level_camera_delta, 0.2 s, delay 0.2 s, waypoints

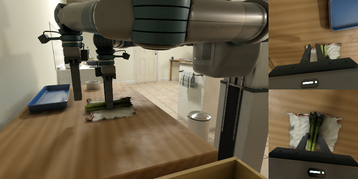R -108 219 626, 1 100 1, 30 1 -95, 43. L -202 155 541, 0 100 0, -29 0 96, 21. Base. Camera 235, 0 24 97, 100 2 0

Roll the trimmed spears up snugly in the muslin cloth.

R500500500500498500504 L500500501500500500500
